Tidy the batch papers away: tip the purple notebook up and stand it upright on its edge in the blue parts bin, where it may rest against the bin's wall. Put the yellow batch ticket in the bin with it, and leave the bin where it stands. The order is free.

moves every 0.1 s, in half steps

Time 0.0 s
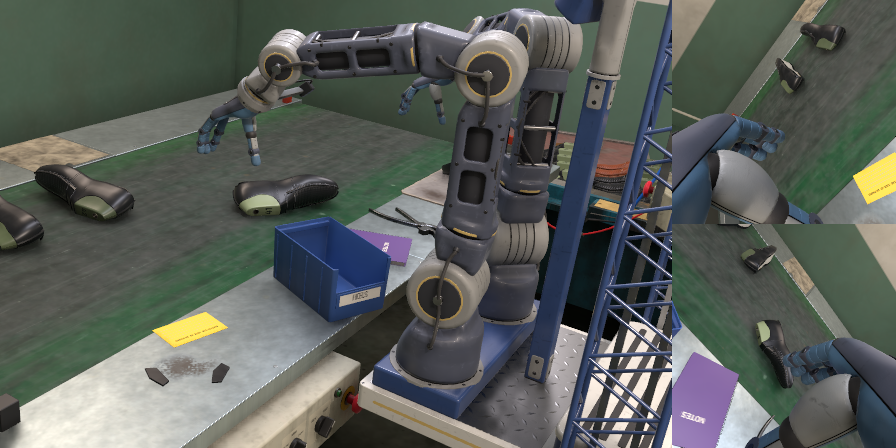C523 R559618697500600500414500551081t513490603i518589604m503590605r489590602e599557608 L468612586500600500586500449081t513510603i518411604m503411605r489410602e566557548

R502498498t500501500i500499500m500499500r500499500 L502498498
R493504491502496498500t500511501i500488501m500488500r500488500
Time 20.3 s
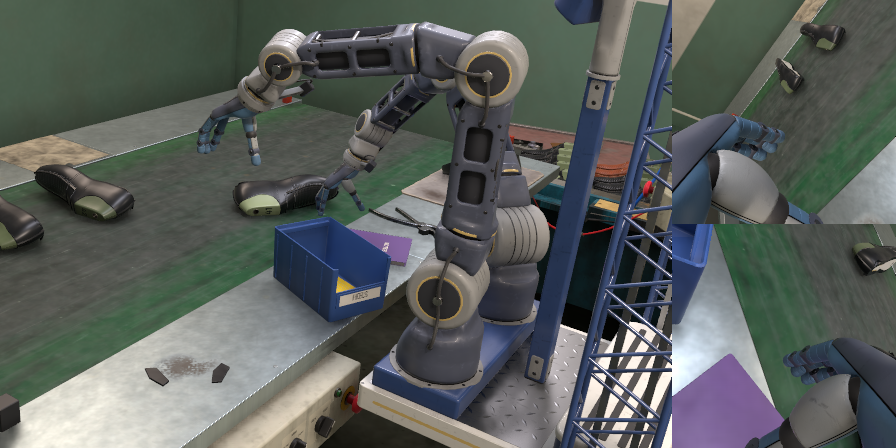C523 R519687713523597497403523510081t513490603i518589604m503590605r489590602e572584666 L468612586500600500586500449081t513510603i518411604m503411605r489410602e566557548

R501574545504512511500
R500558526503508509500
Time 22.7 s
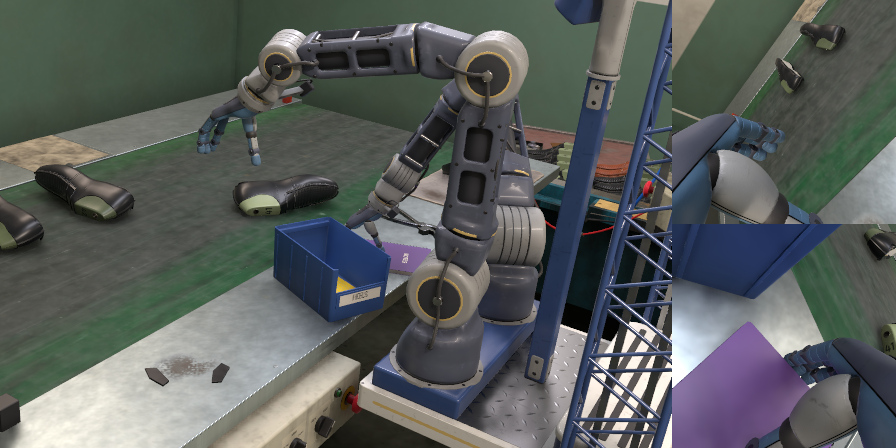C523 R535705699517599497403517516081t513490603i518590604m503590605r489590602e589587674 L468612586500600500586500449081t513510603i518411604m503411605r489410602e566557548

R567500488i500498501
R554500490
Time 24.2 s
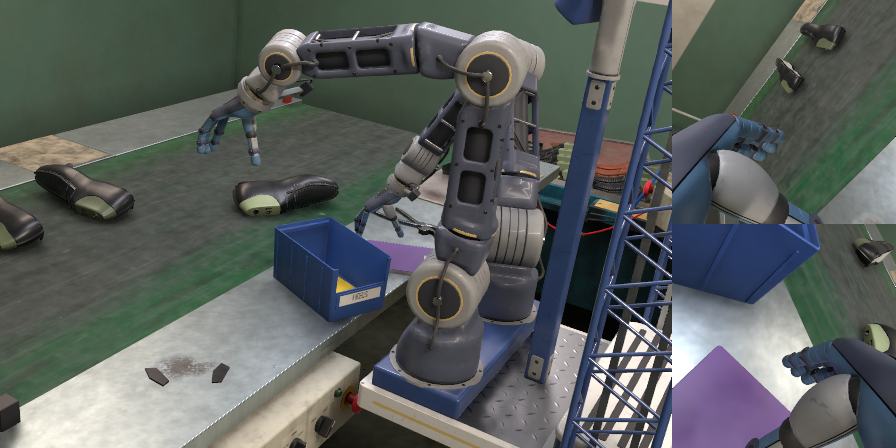C523 R544692698515599497403515516081t513491604i518586605m503587605r490588602e600578665 L468612586500600500586500449081t513510603i518411604m503411605r489410602e566557548

R543500497504498527500t500515501i500489500m500488500r500488500
R551500498505498533500t500512500i500491499m500488500r500488500e655556521
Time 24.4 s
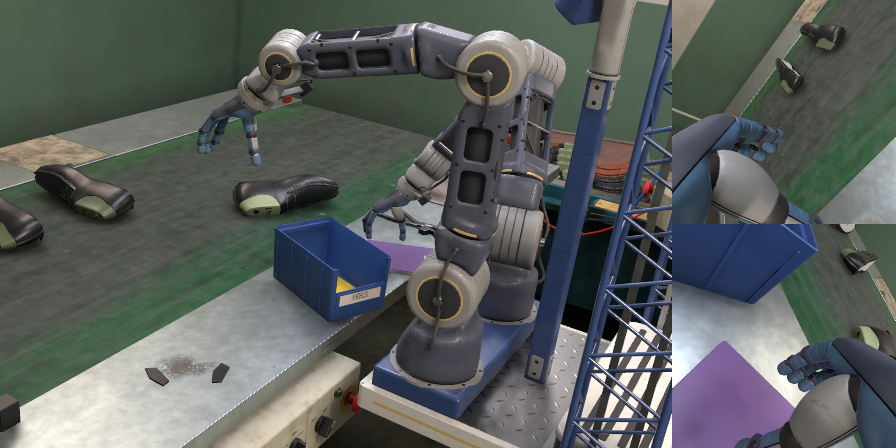C523 R548693697506600498401506516063t513501605i518576606m503578605r490579602e613582668 L468612586500600500586500449081t513510603i518411604m503411605r489410602e566557548

R555498499504498537500t500504500i500499500m500498500r500494500e665574508
R557498499504498539500t501515499i500492500m500495499r500494500e663588493
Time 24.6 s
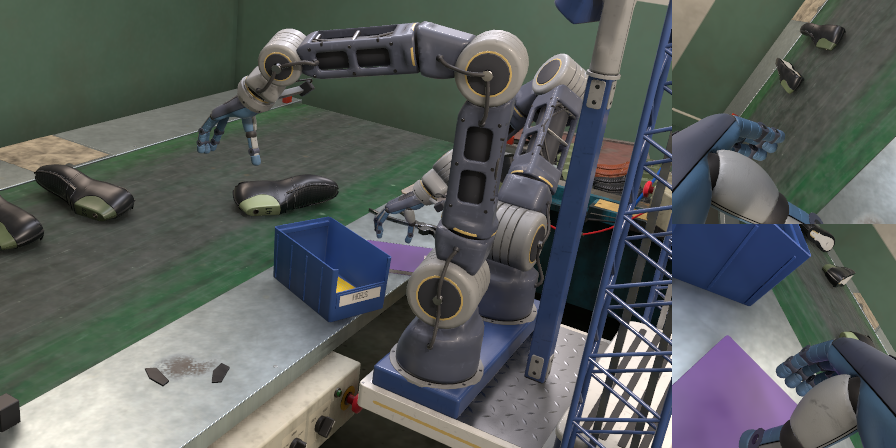C523 R553693697492600500401492515053t513507605i518572605m503572605r490572602e631589668 L468612586500600500586500449081t513510603i518411604m503411605r489410602e566557548

R557500497504498539500t500503500i500498500m500499500r500497500e651596479
R557500497504498539500t501515498i500490499m500494499e635600467
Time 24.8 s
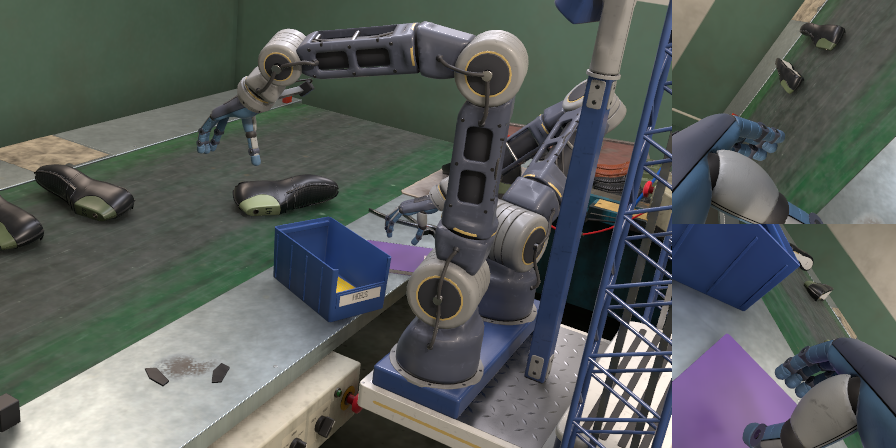C523 R559693697478597502404477514045t513513604i518569606m503572605r490571602e648599666 L468612586500600500586500449081t513510603i518411604m503411605r489410602e566557548

R557502497504498539500t500497500i500499500m500497501e618600456
R557502497506498539500m500498500e601596449
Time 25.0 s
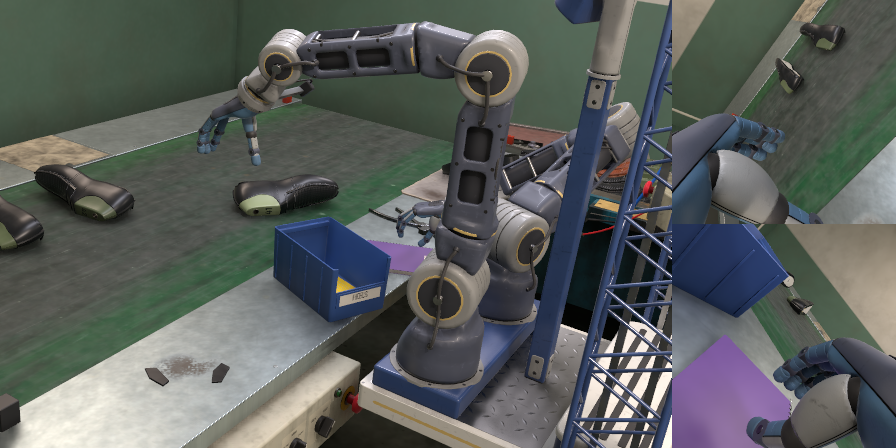C523 R565693697463593503408463513037t513517604i518566605m503569605r490569602e661610661 L468612586500600500586500449081t513510603i518411604m503411605r489410602e566557548

R555502497506498539500e583594448
R555504497504496539500e553562460
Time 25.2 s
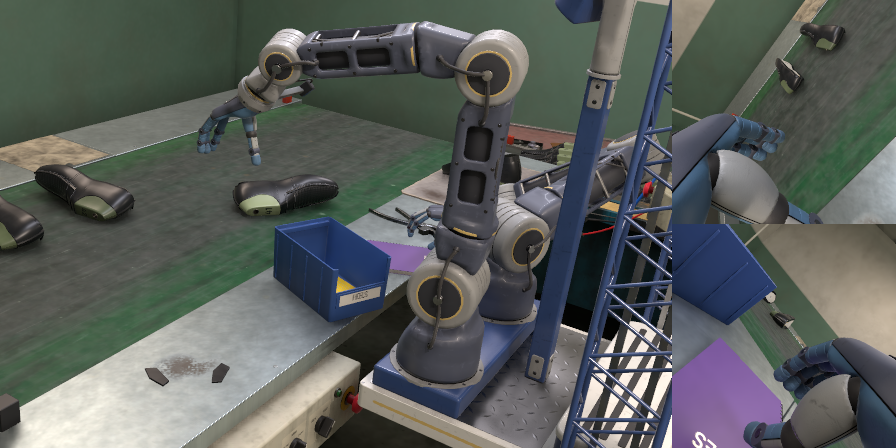C523 R570693697450586505414450511044t513512604i518568605m503569605r490569602e670620655 L468612586500600500586500449081t513510603i518411604m503411605r489410602e566557548

R555504497502496537500i500501500e522524479
R555502499504498537500e510508489
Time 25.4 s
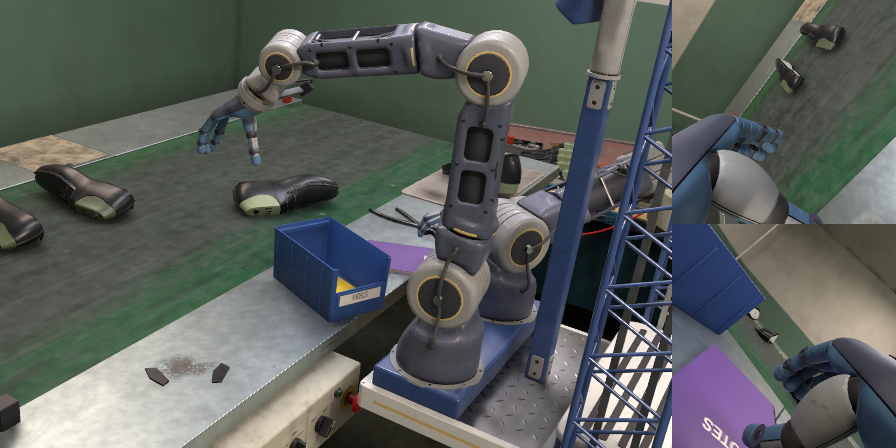C523 R576693696438578505422438509045t513511604i518568605m503569605r490569602e673623652 L468612586500600500586500449081t513510603i518411604m503411605r489410602e566557548

R555504499504500539500e506518499
R555506499504500539500e510532500
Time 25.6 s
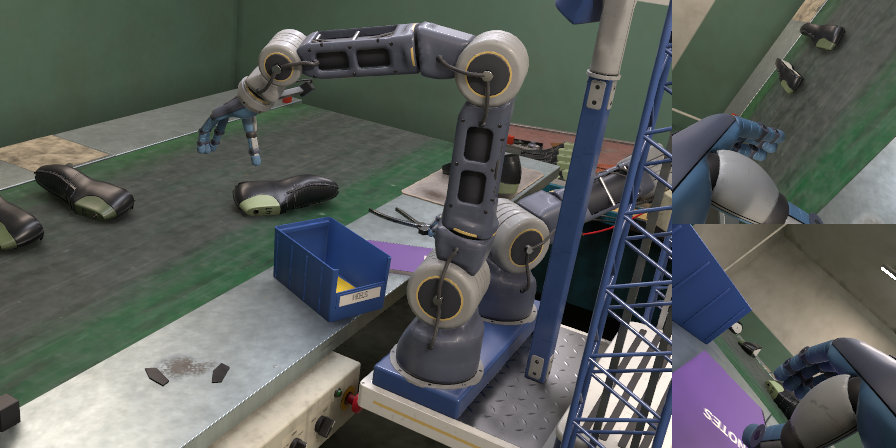C523 R581693696427568507432427508045t513511604i518569605m503569605r490569602e674625652 L468612586500600500586500449081t513510603i518411604m503411605r489410602e566557548

R551508498504498537500e512544500
R545518497505498535500e509560506
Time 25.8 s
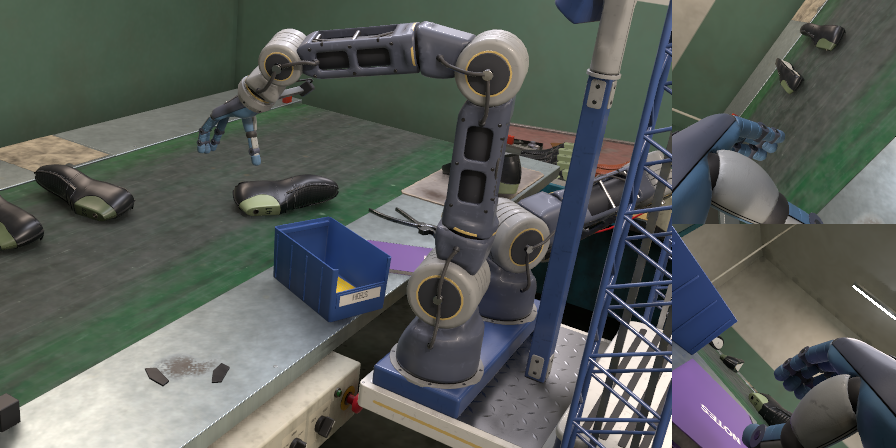C523 R587694696418557508443418506045t513511604i518569605m503569605r490569602e675630652 L468612586500600500586500449081t513510603i518411604m503411605r489410602e566557548

R529544498505498533500e509590509
R511566498503500531500e504614513
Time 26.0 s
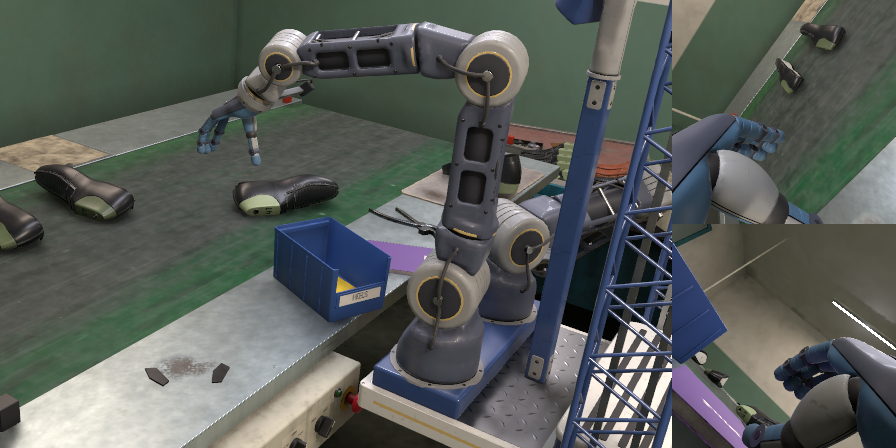C523 R590698696412546508454411504045t513511604i518569605m503569605r490569602e676639653 L468612586500600500586500449081t513510603i518411604m503411605r489410602e566557548

R500566498500500522500e499604508
R496550497499500516500e493574509
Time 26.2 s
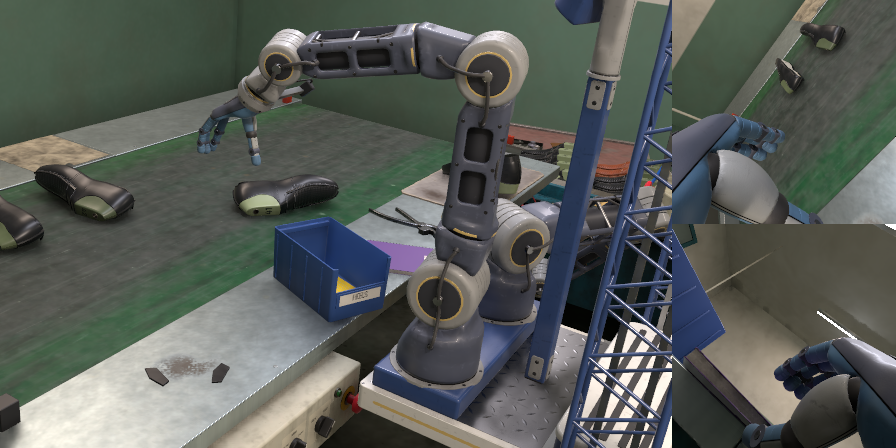C523 R590705696408538509463407504045t513511604i518569605m503569605r490569602e676651654 L468612586500600500586500449081t513510603i518411604m503411605r489410602e566557548

R482526501501500508500e490544511
R467506503e490522513
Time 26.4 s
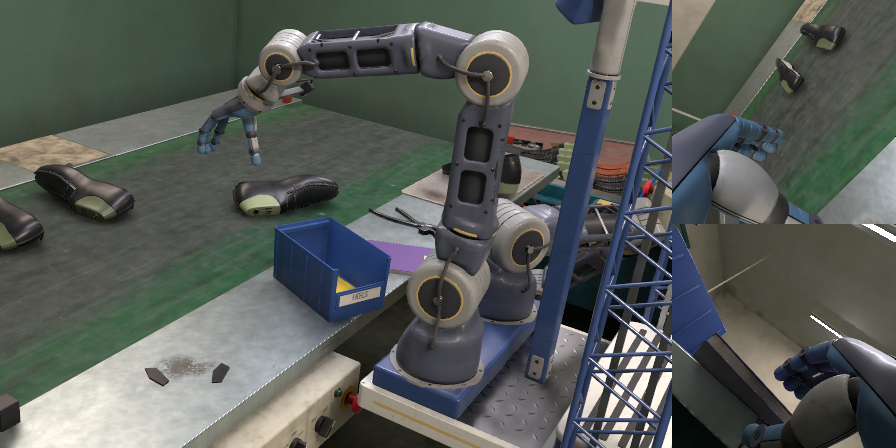C523 R588708696406534509466406503045t513511604i518569605m503569605r490569602e675656655 L468612586500600500586500449081t513510603i518411604m503411605r489410602e566557548

R463498502e490508515
R467498501
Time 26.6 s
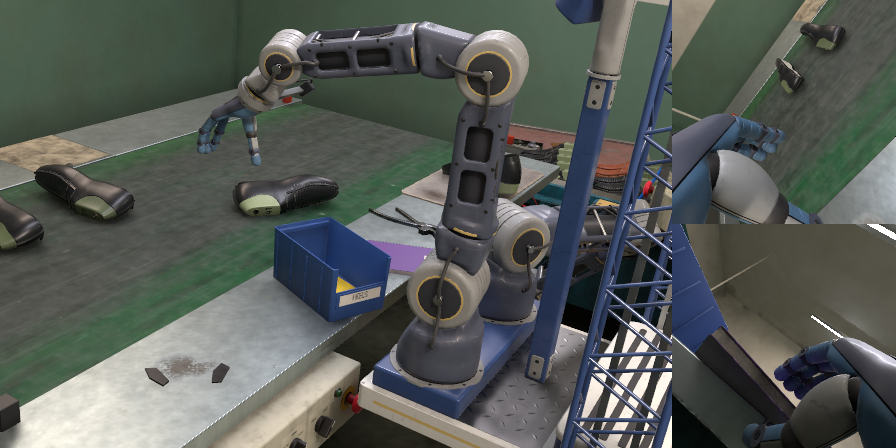C523 R584708697406534509466406503045t513511604i518569605m503569605r490569602e674657656 L468612586500600500586500449081t513510603i518411604m503411605r489410602e566557548

R480498501
R494498499
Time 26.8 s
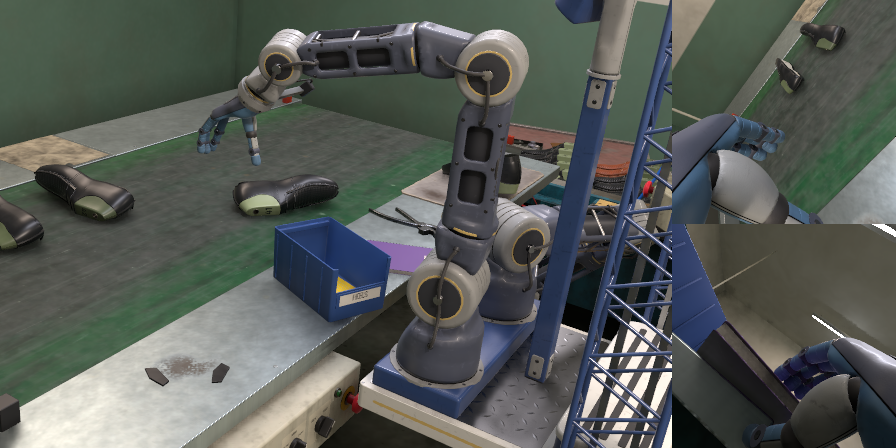C523 R582708697406534509466406503045t513511604i518569605m503569605r490569602e673658657 L468612586500600500586500449081t513510603i518411604m503411605r489410602e566557548

hold
hold
Rt500505500i500495500m500495500r500495500
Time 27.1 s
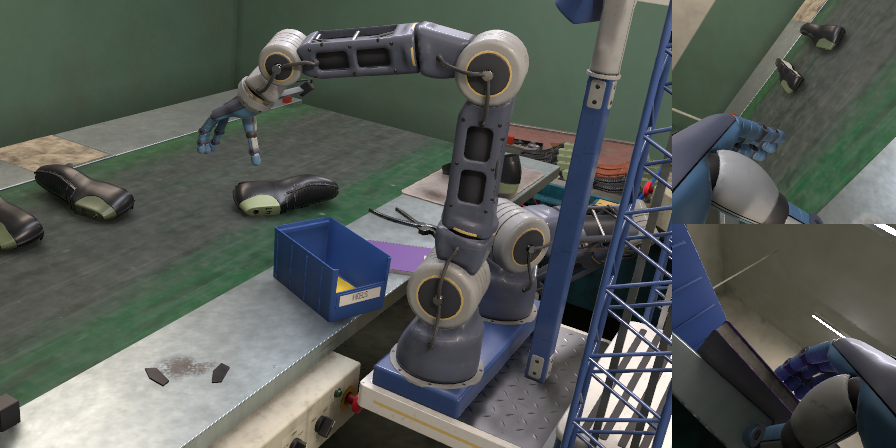C523 R582708697406534509466406503045t513511604i518569605m503569605r490569602e674657657 L468612586500600500586500449081t513510603i518411604m503411605r489410602e566557548

hold
Ri500495500r500495500
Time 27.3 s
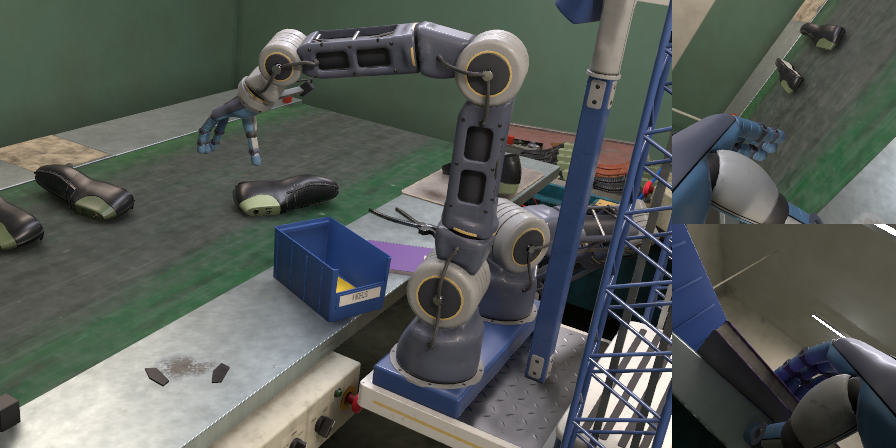C523 R582708697406534509466406503039t513514604i518565606m503566605r490566602e674657657 L468612586500600500586500449081t513510603i518411604m503411605r489410602e566557548

Rt500504500i500495500m500495500r500495500
Rt500504500i500494500m500495500r500495500
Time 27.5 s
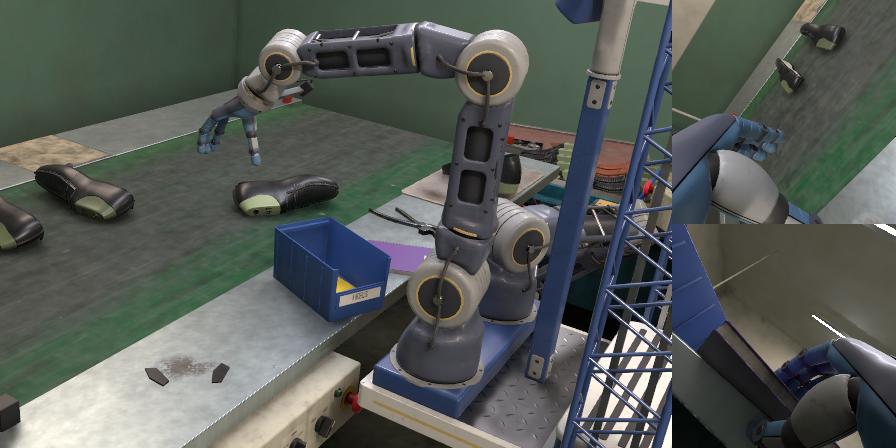C523 R582708697407534509466406503035t513515604i518563606m503563605r490564602e674657657 L468612586500600500586500449081t513510603i518411604m503411605r489410602e566557548

Ri500494500r500495500
Rt499504500i500494500m500495500r500495500
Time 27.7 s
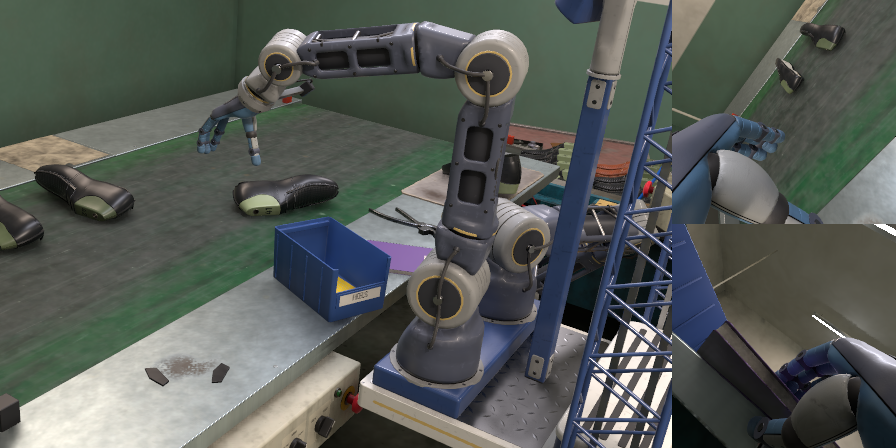C523 R582708697407534509466406503029t513518604i518559606m503560605r490560602e674657657 L468612586500600500586500449081t513510603i518411604m503411605r489410602e566557548

Rt499504500i500494500m500496500r500495500
Rt500504500i500494500m500496500r500495500
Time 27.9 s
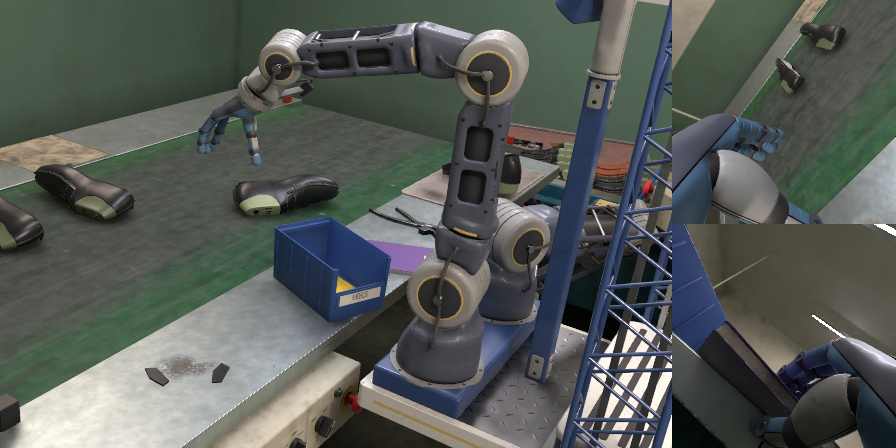C523 R582708697407534509466406503024t513520604i518556606m503557605r490557602e674657657 L468612586500600500586500449081t513510603i518411604m503411605r489410602e566557548

Rt500504500i500494500m500495500r500495500
Rt500504500i500498500r500495500
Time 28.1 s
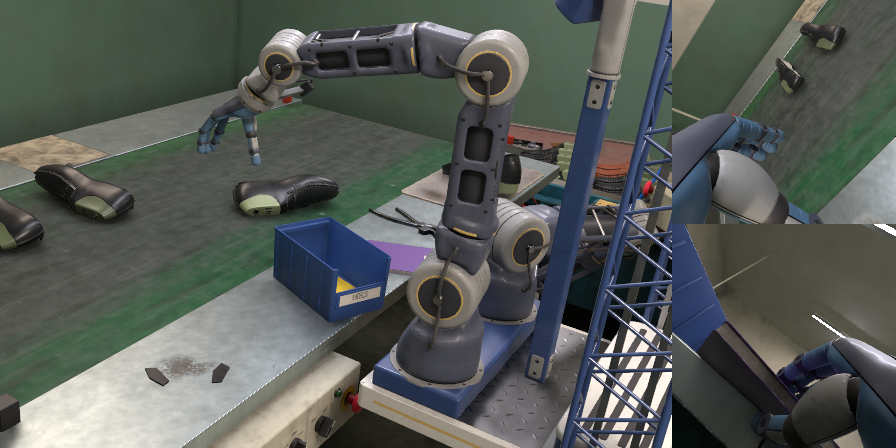C523 R582708697406534509466406503020t513522604i518553606m503555605r490554602e674657657 L468612586500600500586500449081t513510603i518411604m503411605r489410602e566557548

Rt500504500m500495500r500495500
Rt500505500m500495500r500495500
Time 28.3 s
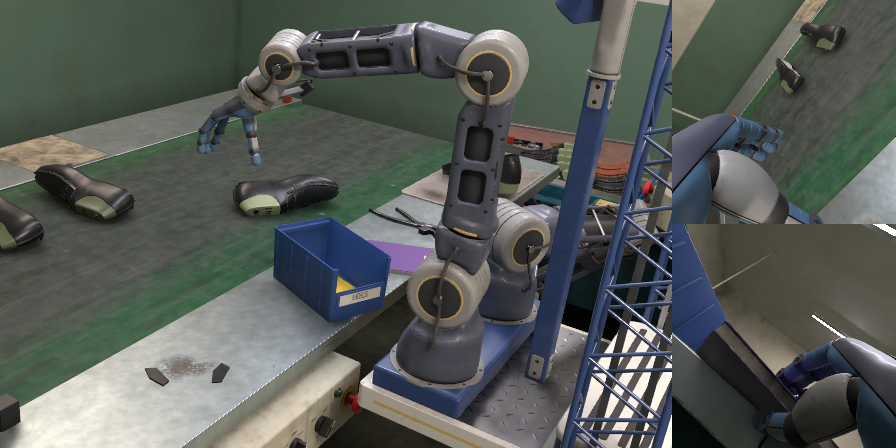C523 R582708697406534509466406503016t513524605i518553606m503553605r490552603e674657657 L468612586500600500586500449081t513510603i518411604m503411605r489410602e566557548

Rt500505500m500501500r500499500
Rt500505500m500501500
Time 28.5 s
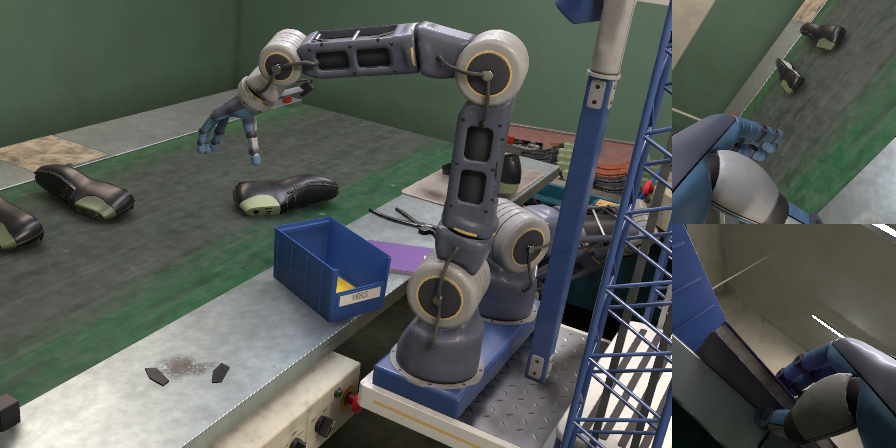C523 R582708697406534509466406503013t513527605i518553606m503552606r489551603e674657657 L468612586500600500586500449081t513510603i518411604m503411605r489410602e566557548

Rt500505499i500495499m500497499r500497499
Rt502517493i499487495m500491497r500495498
Rt503527486i499481492m501488495r501493497
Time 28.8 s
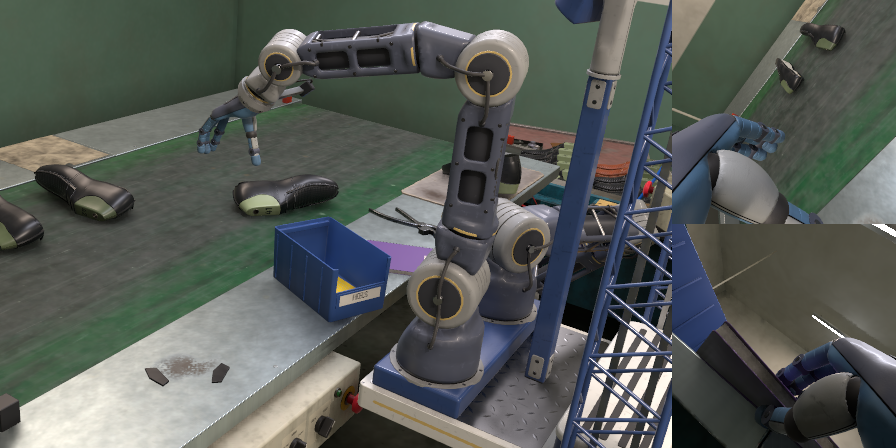C523 R582708697406534509466406503011t513529604i518552606m503552605r489551603e674657657 L468612586500600500586500449081t513510603i518411604m503411605r489410602e566557548

R500496500t504530484i499480491m501488495r501493497
R498474500t504529485r501494498
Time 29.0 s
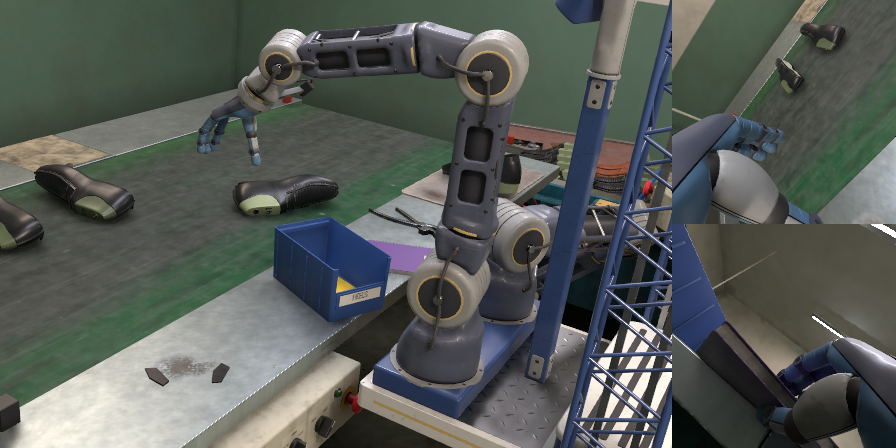C523 R582708697406534509466406503009t513529604i517550605m504551605r490550602e674657657 L468612586500600500586500449081t513510603i518411604m503411605r489410602e566557548

R494446501r500495498
R484420501499500496500
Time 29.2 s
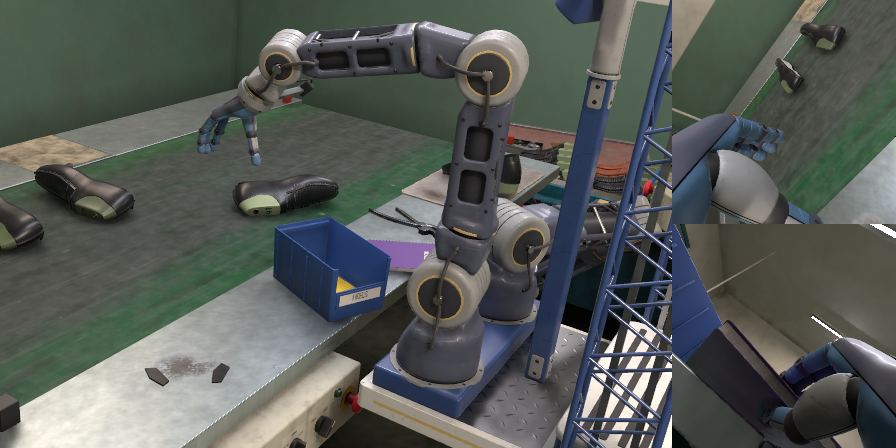C523 R581703697406534509466406503008t513529604i515550605m504550605r490550602e674654657 L468612586500600500586500449081t513510603i518411604m503411605r489410602e566557548

R475406502500500490500i501483493
R471412502498500477500
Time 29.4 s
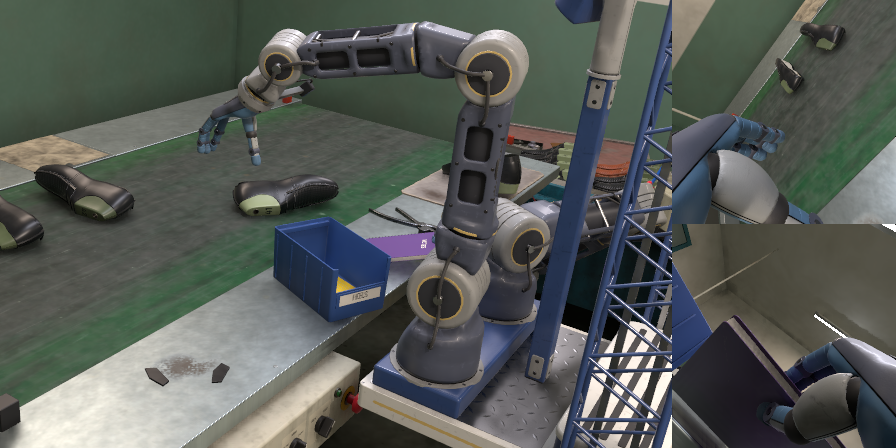C523 R578693698408538509463407503007t513530603i515550605m504550605r489549602e675644656 L468612586500600500586500449081t513510603i518411604m503411605r489410602e566557548

R469428501497500467500t503527486i502481492
R465436501498500463500
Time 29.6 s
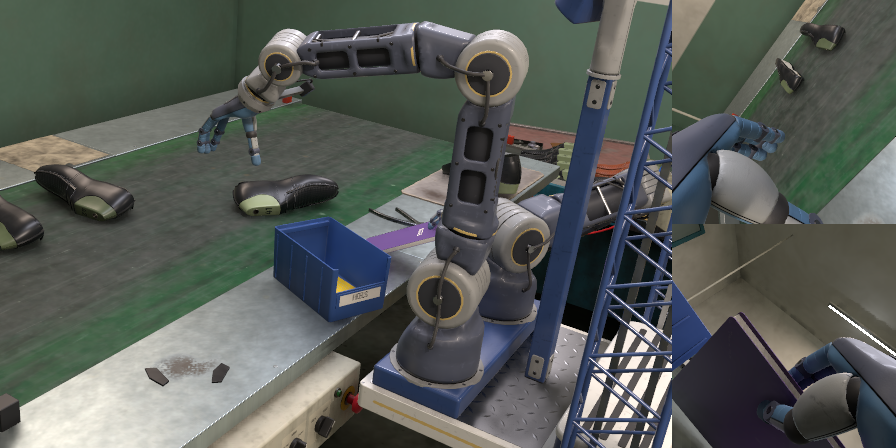C523 R575686698413549508451413504007t514531603i514551605m504550605r489549601e673631656 L468612586500600500586500449081t513510603i518411604m503411605r489410602e566557548

R461440502496500463500
R457444501496500461500
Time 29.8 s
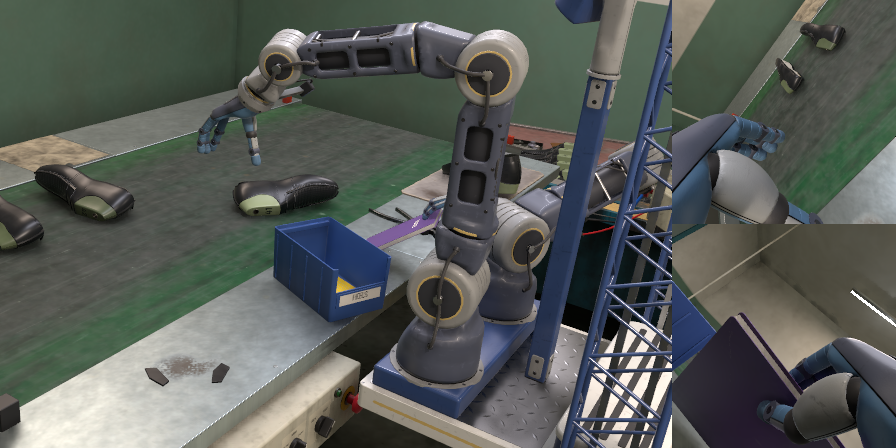C523 R571680698421561507439421506007t514531603i513551605m503550605r489548601e669618656 L468612586500600500586500449081t513510603i518411604m503411605r489410602e566557548

R455446501498500461500t502526487i503480491r501497499
R451450502498500463500
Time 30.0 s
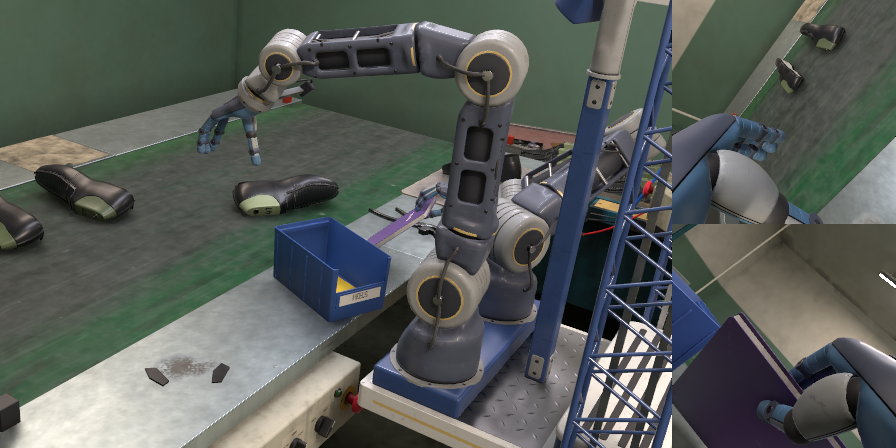C523 R566675698431573506428431506007t514531603i515551605m504550605r489548601e662605656 L468612586500600500586500449081t513510603i518411604m503411605r489410602e566557548

R449452504496500463500
R447454504496500463500t500527486i496482492
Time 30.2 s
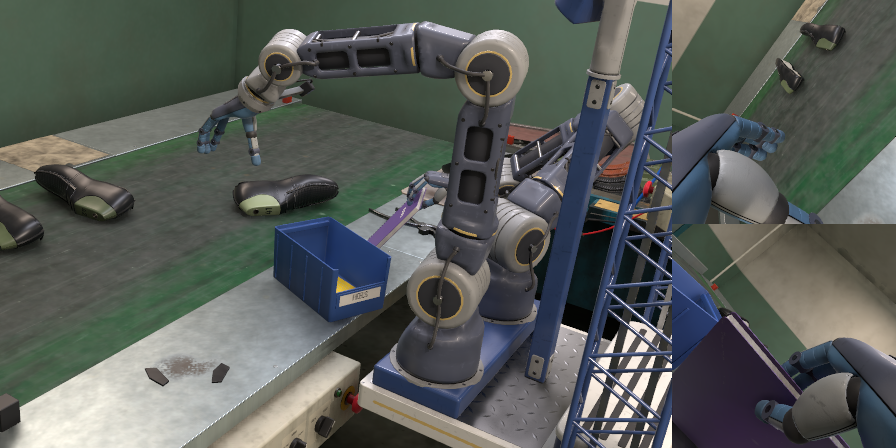C523 R561670699443582505419442508007t515530603i523549605m504549605r490549602e652593656 L468612586500600500586500449081t513510603i518411604m503411605r489410602e566557548

R445456503498500461500i494484493
R441458505498500461500
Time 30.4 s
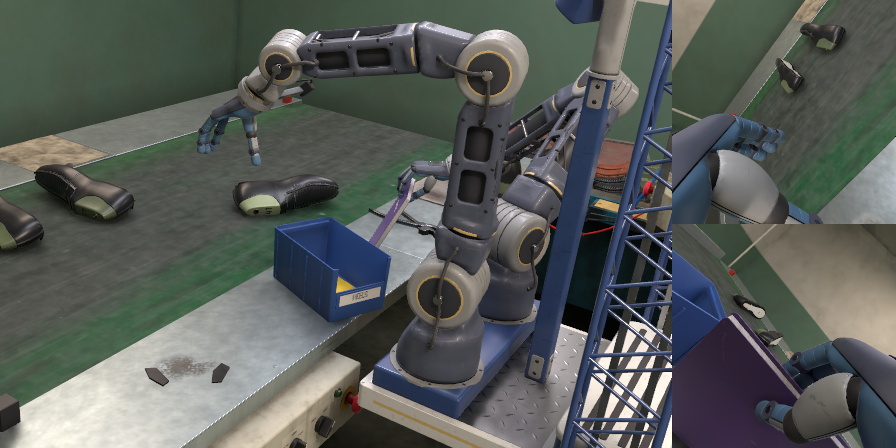C523 R555666700455589504411455508007t514530603i520550605m504550605r490549602e640582654 L468612586500600500586500449081t513510603i518411604m503411605r489410602e566557548

R439456504498500463500i497482492
R439448504498500463500
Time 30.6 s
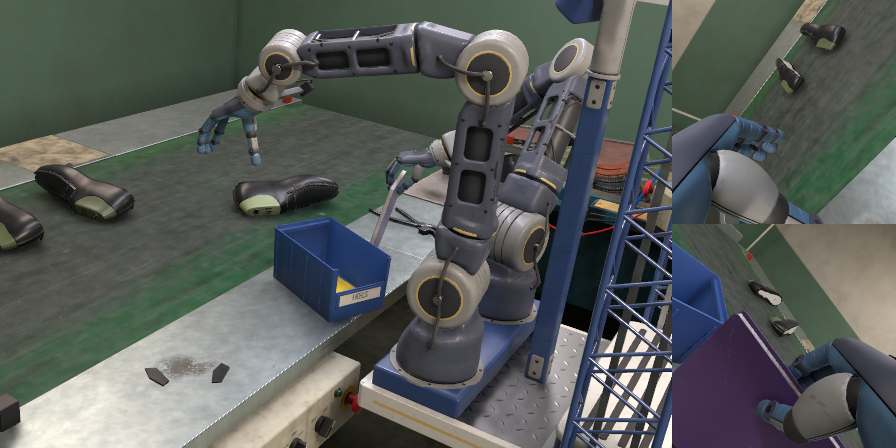C523 R548662700469595502405469509007t514531603i518551606m504550605r490548602e626573652 L468612586500600500586500449081t513510603i518411604m503411605r489410602e566557548

R439438502498500463500t500526487i498480491
R448422496499496465500i495482492
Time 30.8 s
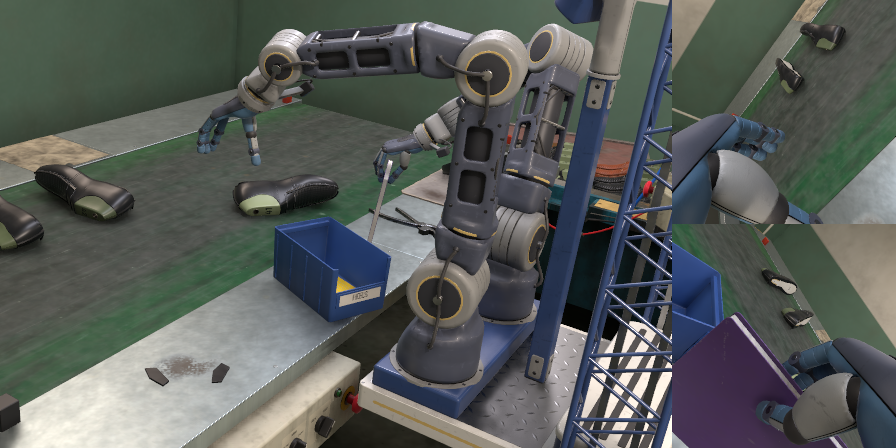C523 R542656701483598501402483508007t514530603i523549605m504550605r490550602e613567647 L468612586500600500586500449081t513510603i518411604m503411605r489410602e566557548

R466414484501490470500
R496412463501478478500t502529485i493486493
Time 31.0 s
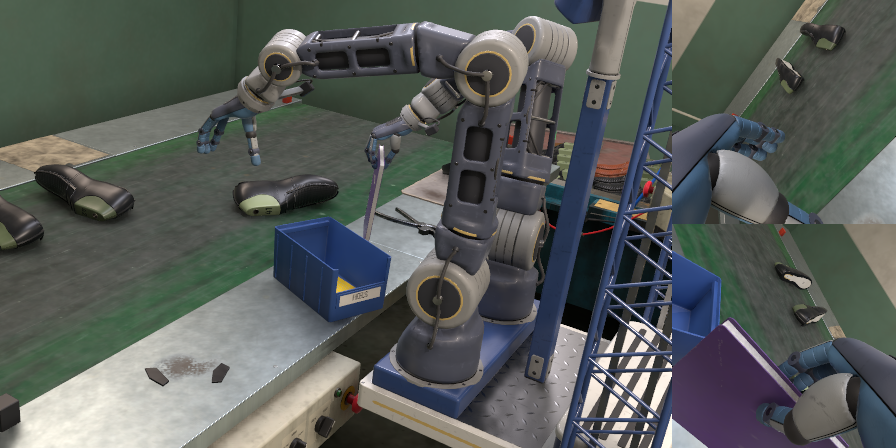C523 R538647699494600501400494505007t513529604i522548605m504550605r490550602e604563640 L468612586500600500586500449081t513510603i518411604m503411605r489410602e566557548

R517414442502468488500
R516420428501464492500
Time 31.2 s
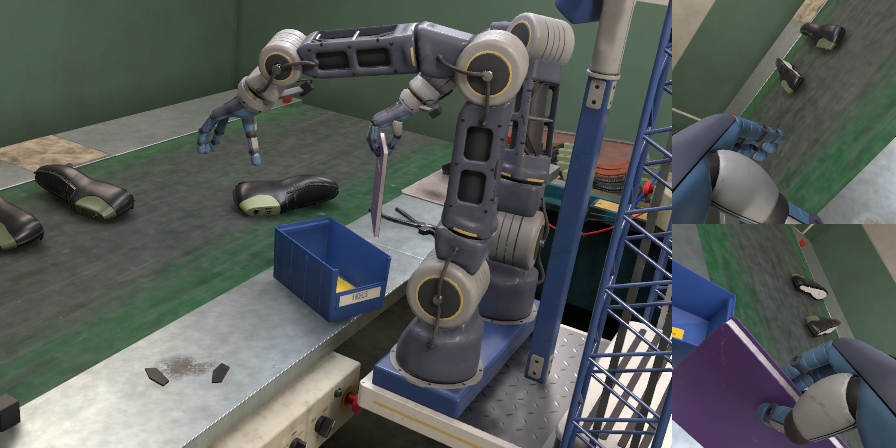C523 R540638693500600502400500493007t513530603i519549605m504550605r490550602e601560631 L468612586500600500586500449081t513510603i518411604m503411605r489410602e566557548

R503430419501462494500i497483492
R485444415499460496500
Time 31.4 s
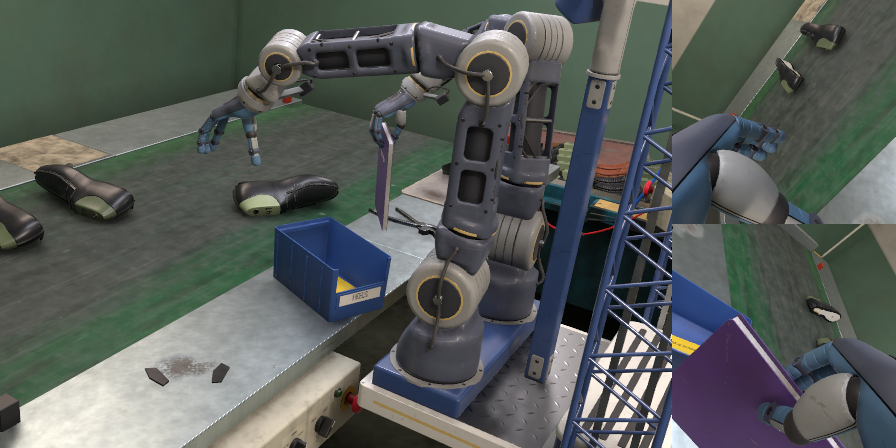C523 R540630685502600502402503479007t513530603i517550605m504549605r490549602e597558623 L468612586500600500586500449081t513510603i518411604m503411605r489410602e566557548

R469454412498460498500
R456464410498460500500t503528486i504480491r500499500
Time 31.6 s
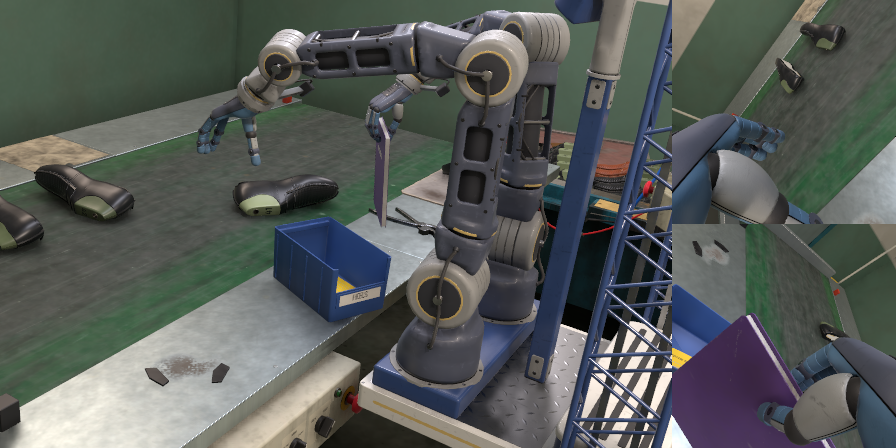C523 R536625675503600502407504465007t512530603i513550605m503549605r490547601e594558617 L468612586500600500586500449081t513510603i518411604m503411605r489410602e566557548

R444474408498462502500
R433488412498464502500
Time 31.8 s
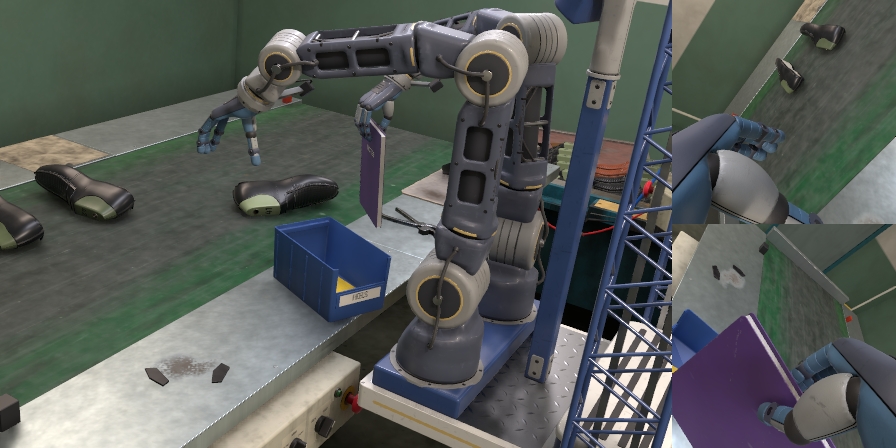C523 R530623666503600502413503451007t512530603i513550605m503549605r490547601e592557613 L468612586500600500586500449081t513510603i518411604m503411605r489410602e566557548

R428498418498466502500
R430504428497470504500
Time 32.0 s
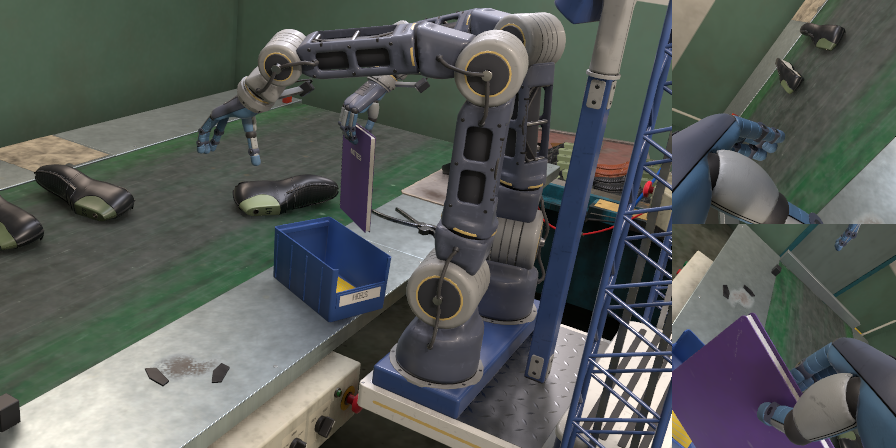C523 R522623657502600502420503440007t513530603i513550605m503549605r490547601e592558615 L468612586500600500586500449081t513510603i518411604m503411605r489410602e566557548

R435508437497476504500
R449508453497482504500
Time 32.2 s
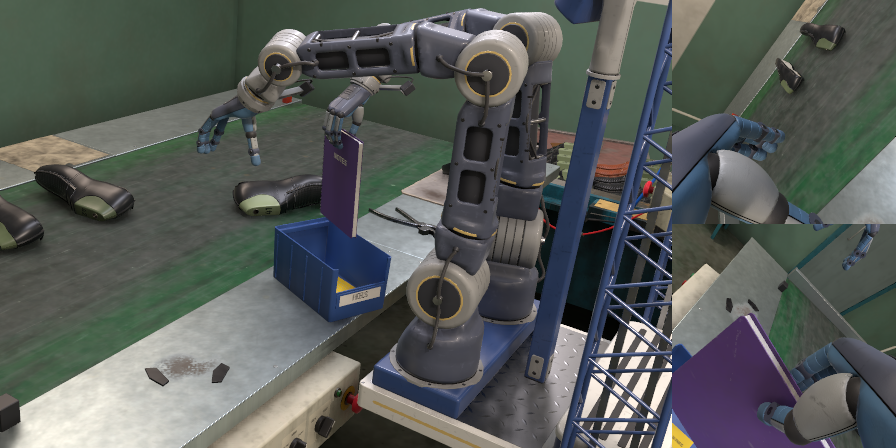C523 R514624650501600501426501433007t513530603i513550605m503549605r490547601e592558619 L468612586500600500586500449081t513510603i518411604m503411605r489410602e566557548

R465506468498488502500e501508543
R482502483500494502500
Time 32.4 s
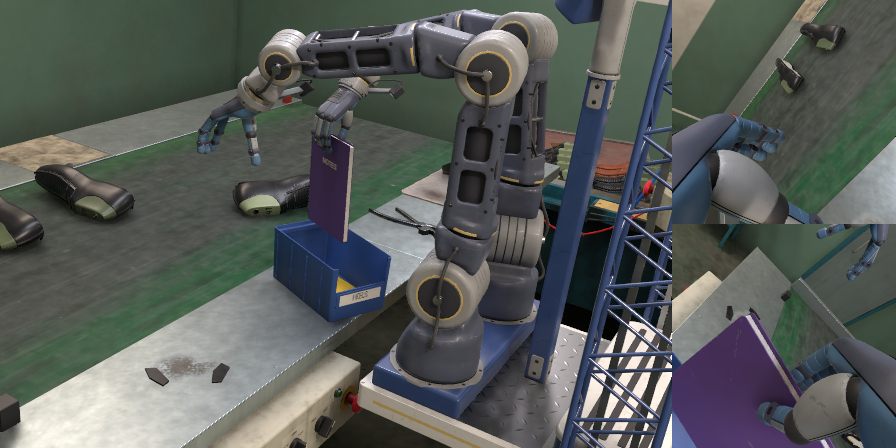C523 R510625646500600500429500429007t513530603i513550605m503549605r490547601e592559624 L468612586500600500586500449081t513510603i518411604m503411605r489410602e566557548

R495498495
hold
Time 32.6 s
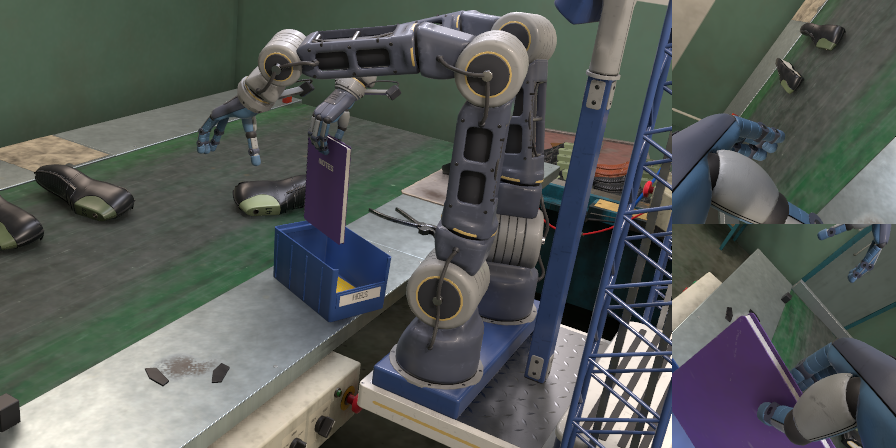C523 R509625646500600500430500429007t513530603i513550605m503549605r490547601e592559625 L468612586500600500586500449081t513510603i518411604m503411605r489410602e566557548

hold
Rt502527486i503479490
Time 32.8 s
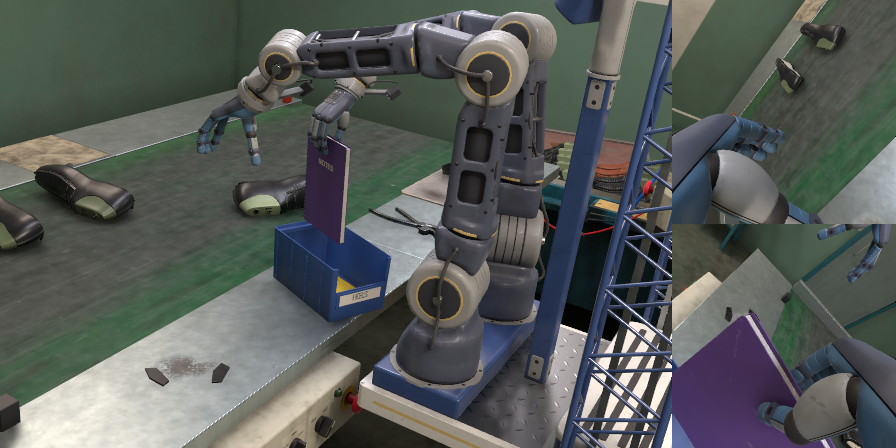C523 R509625646500600500430500429007t513530603i513550605m503549605r490547601e592559625 L468612586500600500586500449081t513510603i518411604m503411605r489410602e566557548

hold
R504504499500496502500
